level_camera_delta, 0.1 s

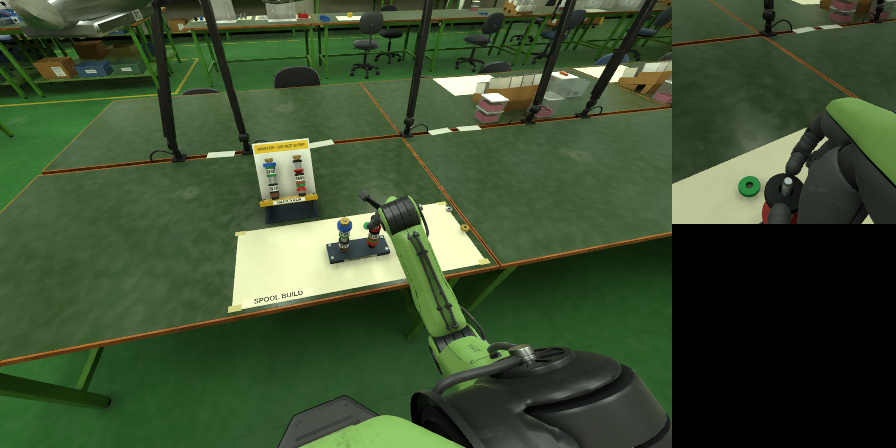R 117 524 490, -34 90 28, 63 -1 78, 17, tips 17 24 107, 17 68 108, 7 45 63, -10 43 57. Base. Head -18 48. Camera 663, 0 74 67, 100 0 0

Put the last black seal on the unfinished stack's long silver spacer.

R500505499500499500500t500499500i500501500m500500499r500500500 B500500500 E501499
